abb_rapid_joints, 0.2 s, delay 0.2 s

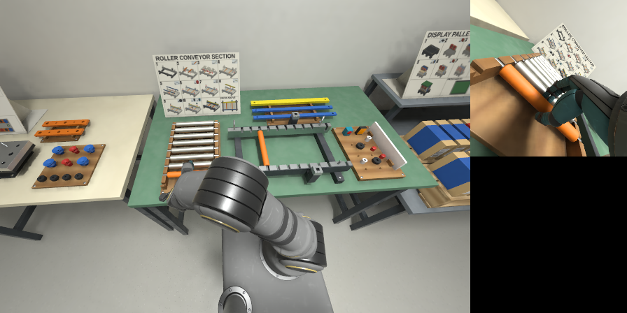R joints -76 29 -13 123 -91 44 146, 369 313 840, 34 0 -94, 94 0 34, 30, tips 12 18 104, 20 61 105, 5 61 105. Torso joints 505. Base. Camera 10 154 1466, 57 -4 -82, -7 -100 0
MoveAbsJ [-76.1,29.5,-12.9,122.9,-91.3,43.9,146.0], vmax, fine, tool0;
g_MoveTo 30.1;
Set_thumb [12.3,18.1,104.2];
Set_index [20.1,60.6,105.0];
Set_middle [5.2,61.1,105.5];
Set_torso [505.2];
Set_base [0.0,0.0,0.0];

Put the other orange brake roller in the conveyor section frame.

MoveAbsJ [-76.1,29.6,-12.9,122.8,-91.4,43.9,146.1], vmax, fine, tool0;
g_MoveTo 20.9;
Set_thumb [12.3,23.1,104.2];
Set_index [20.1,56.6,105.0];
Set_middle [5.2,56.1,104.5];
